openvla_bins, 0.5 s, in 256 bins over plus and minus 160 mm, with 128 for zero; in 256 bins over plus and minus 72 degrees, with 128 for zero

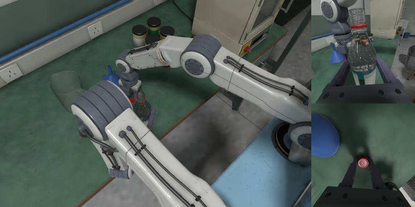R -101 -10 1006, -2 56 83, 92 34 -21, 34. L -46 21 849, 21 -66 72, 98 19 -11, 66. Camera 845, 2 -56 -83

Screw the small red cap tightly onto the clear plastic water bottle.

129 110 97 128 121 117 0 128 128 128 128 128 128 182
